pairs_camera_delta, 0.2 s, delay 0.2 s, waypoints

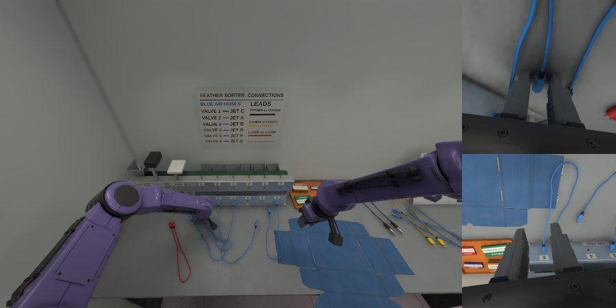R 275 251 565, -3 67 74, -98 11 -15, 30. L -165 336 824, -22 54 81, -81 36 -46, 25. Base. Head 0 38. Camera 789, 0 -79 -62

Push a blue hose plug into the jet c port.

R: position x=+0 y=-1 z=+1 | L: position x=+0 y=+1 z=+1 rotation rx=+0.0 ry=+0.0 rz=+0.0 grip=-24 | base forward=+0 left=+0 turn_left=+0.0 | head pan=-0.1 tilt=+0.0
